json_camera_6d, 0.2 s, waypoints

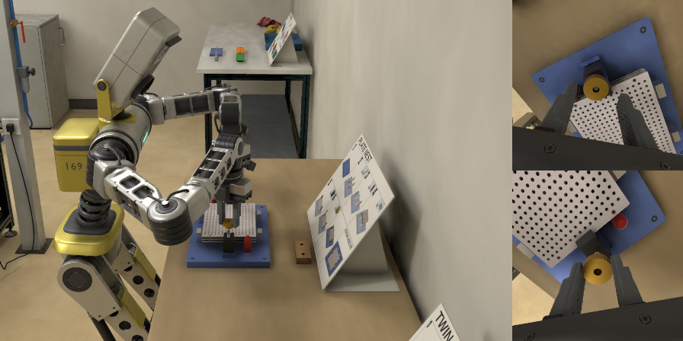R -71 132 1573, -1 92 39, 90 18 -39, 31. L -74 29 1793, 0 91 40, 79 25 -56, 47. Base. Camera 869, 1 -92 -40
{"right": {"position": [-0.071, 0.132, 1.573], "rotation": [0.434, -0.349, 0.831, 0.901, 0.182, -0.394], "gripper": 0.031}, "left": {"position": [-0.074, 0.029, 1.793], "rotation": [0.618, -0.316, 0.720, 0.786, 0.252, -0.565], "gripper": 0.047}, "base": [0.000, 0.000, 0.000]}

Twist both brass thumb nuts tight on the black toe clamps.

{"right": {"position": [-0.072, 0.137, 1.574], "rotation": [0.434, -0.349, 0.831, 0.901, 0.182, -0.394], "gripper": 0.020}, "left": {"position": [-0.074, 0.029, 1.793], "rotation": [0.619, -0.316, 0.719, 0.786, 0.252, -0.565], "gripper": 0.047}, "base": [0.000, 0.000, 0.000]}
